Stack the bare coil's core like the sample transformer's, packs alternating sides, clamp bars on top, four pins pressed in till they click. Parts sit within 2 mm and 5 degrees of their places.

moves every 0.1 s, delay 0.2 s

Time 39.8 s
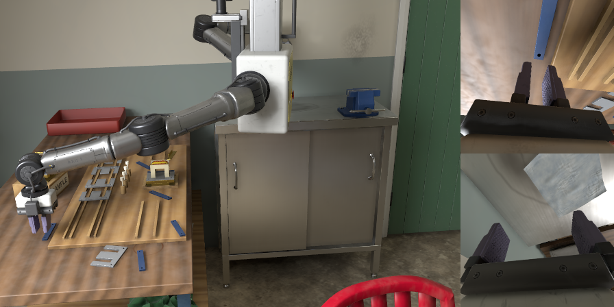C521 R540613853500600501485501401094e466564818 L363673553500600500600500507020e439612580

hold
L500508499
L500516499
L500520500
L500517500
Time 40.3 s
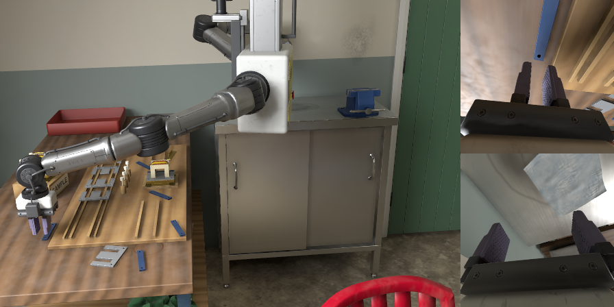C521 R540613853500600501485501401094e466564818 L364675553500600501600500508020e438615582

L500511499
hold
hold
hold
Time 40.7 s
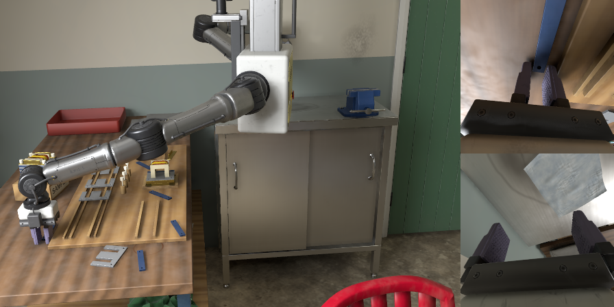C521 R540613853500600501485501401094e466564818 L364681553500600501600500508020e436618585

L500500500500500500480
hold
hold
hold
hold
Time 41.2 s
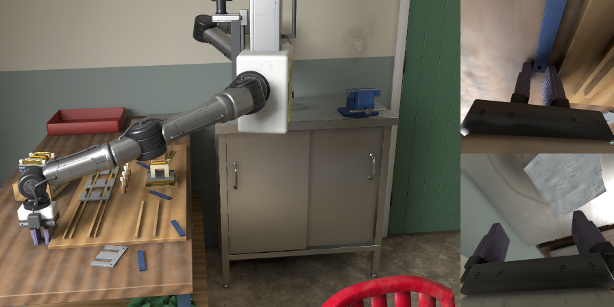C521 R540613853500600501485501401094e466564818 L364681553500600501600500508017e436618585

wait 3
L500492501
L501484503500501500500
L506478509500505500500
L512478517500509500500
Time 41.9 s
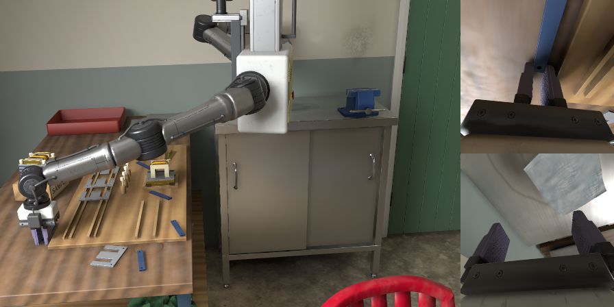C521 R540613853500600501485501401094e466564818 L364681553500600501600500508015e437617585

L520480527500515500500e531481463
L525482535501520500500
L529483541501523500500
L531485544501525499500
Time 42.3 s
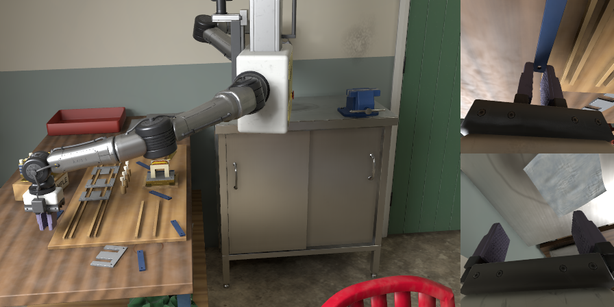C521 R540613853500600501485501401094e466564818 L369671561500600499600500491015e451609568

L531487546501526499500
L531489547501526499500
L531490547501525499500
L532491546501526499500
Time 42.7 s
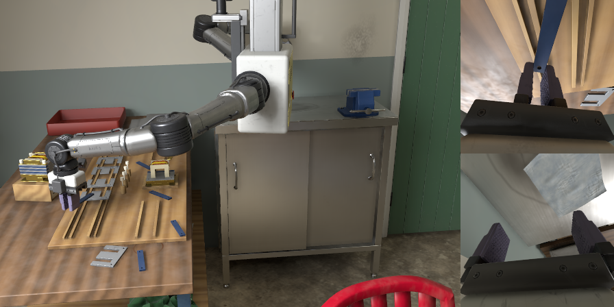C521 R540613853500600501485501401094e466564818 L380666577500600500592500462015e459606562

L532493546501526499500
L532494547500526500500e504496497
L531495547500525500500e501496499
L530496546501525499500e495498503
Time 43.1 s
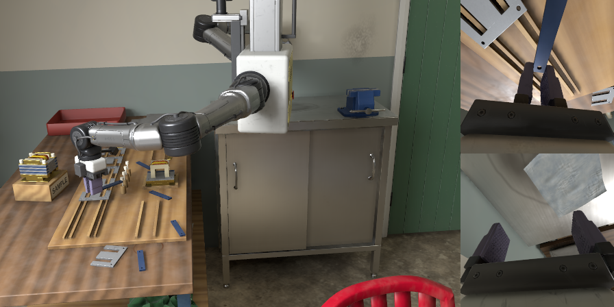C521 R540613853500600501485501401094e466564818 L392662596500600500573500431015e464605559

L530497547501526499500
L531499547500526499500
L532502546500525499500
L530506543500523499500
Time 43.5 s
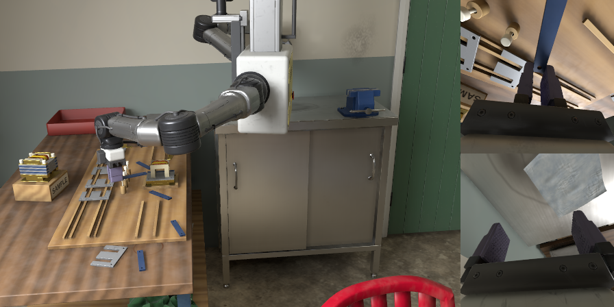C521 R540613853500600501485501401094e466564818 L406660618500600500540500408015e462605560

L525512535501518500500
L518516526501511500500
L512518516
L507516509500501499500
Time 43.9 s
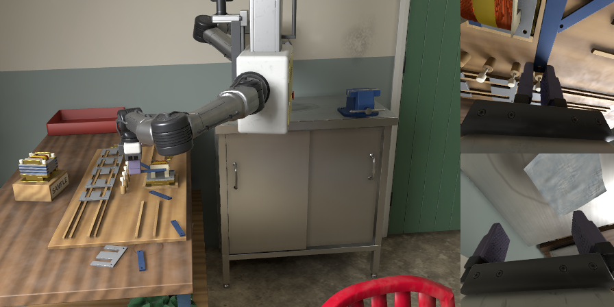C521 R540613853500600501485501401094e466564818 L417663634500600500512500401015e457607564

L503510504
L501504501
hold
hold
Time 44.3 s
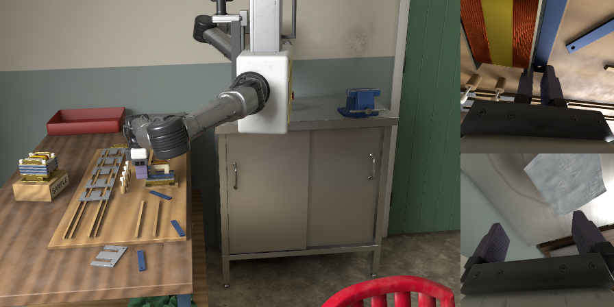C521 R540613853500600501485501401094e466564818 L420669638501600500510500400015e455609565

L500502501
L501504502
L501505502
L501505502
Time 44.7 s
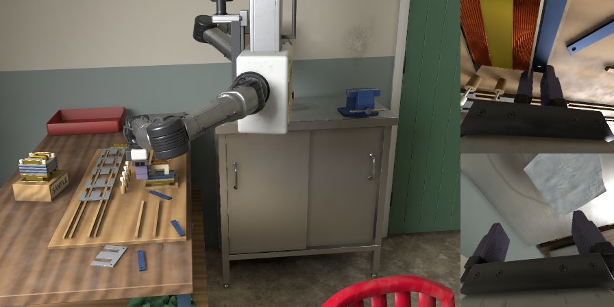C521 R540613853500600501485501401094e466564818 L420670638501600500510500400015e455610565

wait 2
L500501500
hold
L500501500500500500540
L500500500500500500540
L500499500500500500540
L500498500500500500540e500496499
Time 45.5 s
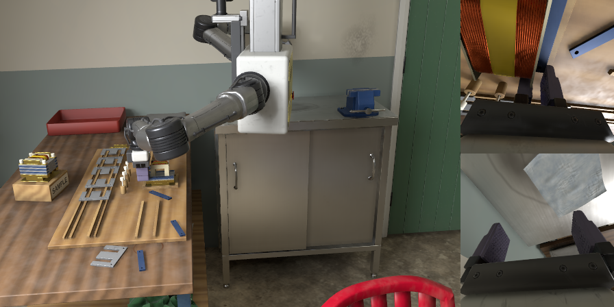C521 R540613853500600501485501401094e466564818 L420671638501600500510500400015e455610566

L500497500500500500540e499494500
L499493500500500500540e500495499
L495486502500500500540
L486479505
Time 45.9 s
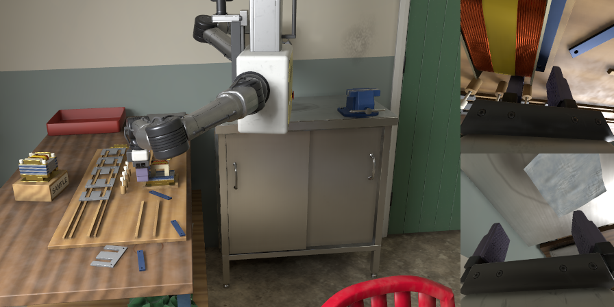C521 R540613853500600501485501401094e466564818 L420670638501600500510500400043e454609566

L476475510
L465478518
L457486524
L452495529
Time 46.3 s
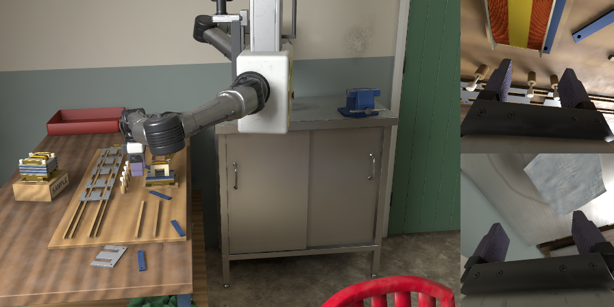C521 R540613853500600501485501401094e466564818 L413662641501600500510500400078e449607570

L450500530e467500538
L452505532e468502542
L452508532e471503543
L453511533e473506546
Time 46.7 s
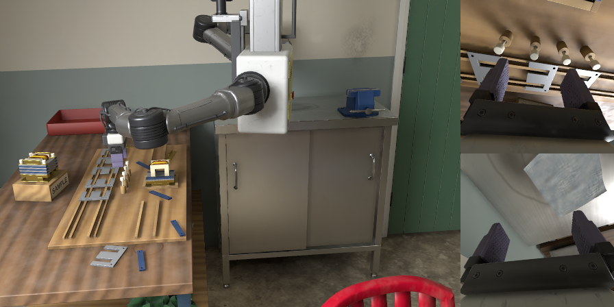C521 R540613853500600501485501401094e466564818 L396659651501600500510500400078e438607581

L454512531e476507547
L459513529e481508544
L466514525e485507540
L477514518
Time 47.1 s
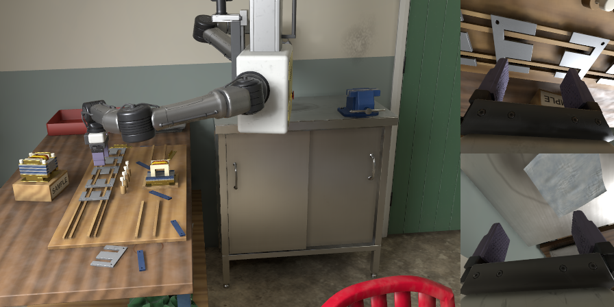C521 R540613853500600501485501401094e466564818 L377663664502600500510500400078e426609600

L485511511
L493507504
L497502501
hold
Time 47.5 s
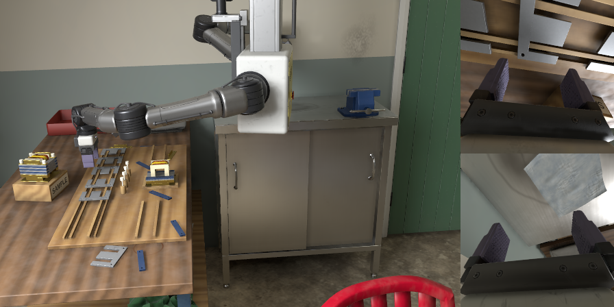C521 R540613853500600501485501401094e466564818 L365668672501600500510500400078e421612613

L500500500
L500501500
L500508499
L500515499
L500518499
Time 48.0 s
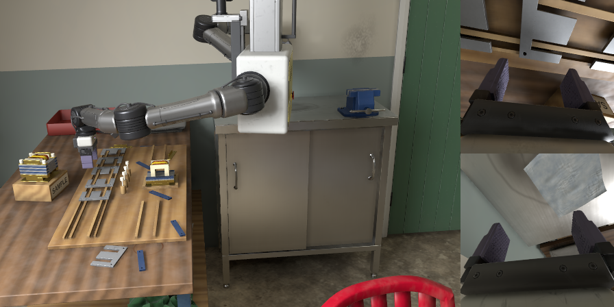C521 R540613853500600501485501401094e466564818 L365669672501600500510500400078e421612613

L500517500
L500511500
L500504500
hold
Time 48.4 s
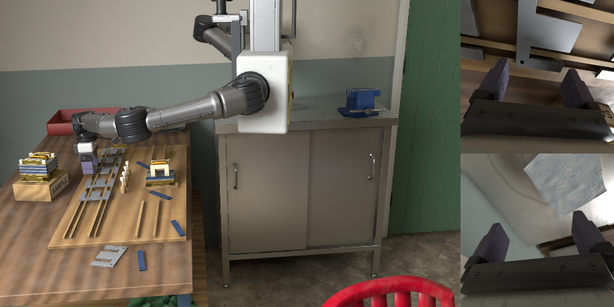C521 R540613853500600501485501401094e466564818 L365675671501600500510500400078e422615614

hold
L500500500500501500500
L500500499500502500500
hold
hold
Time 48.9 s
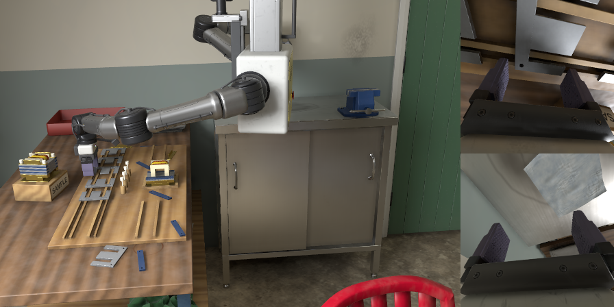C521 R540613853500600501485501401094e466564818 L365676671501600500509500400078e422616614

hold
L500500500500500500460
L500500500500500500460
L500500500500500500460
hold
L500500500500500500460
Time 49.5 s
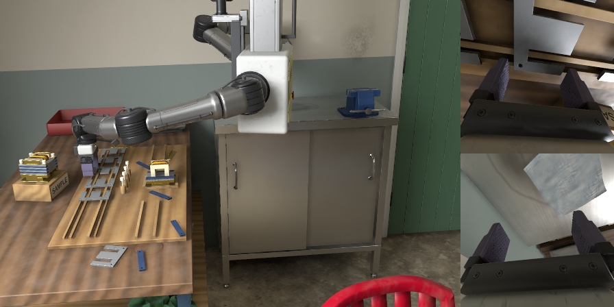C521 R540613853500600501485501401094e466564818 L365676671501600500508500400077e422616614

L500500500500500500490
L500500500500500500490
L500500500500500500490
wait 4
L501492500
L502482500
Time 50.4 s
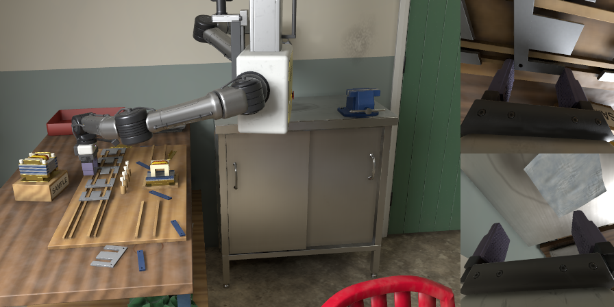C521 R540613853500600501485501401094e466564818 L365676671501600500508500400063e422616614

L504469499
L509461498e501478488
L522461496
L536467495
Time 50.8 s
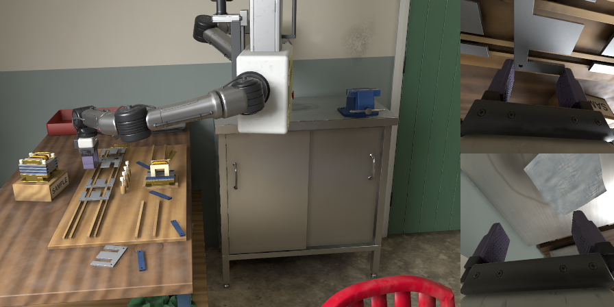C521 R540613853500600501485501401094e466564818 L367665671500600500508500400063e422610611

L548479493
L554490493
L558500491e515500469
L560507491e516502470
